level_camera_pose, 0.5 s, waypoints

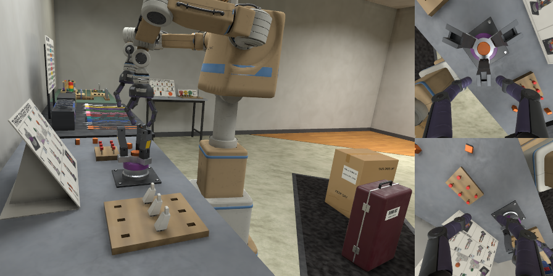R -346 179 1214, -6 97 -22, 96 -1 -27, 47, tips 0 -32 146, 0 32 147. L -237 216 1038, 2 100 0, -99 2 11, 45, tips 0 31 146, 0 -31 147. Base. Camera 422, 2 24 97, 100 -8 0
R413545554494597478596499473047t500500500i500500500 L441554510502600500401502511045t500500500i500500500 B500500500

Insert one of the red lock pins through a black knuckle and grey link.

L441546509502600500401502511045t500501500i500499500
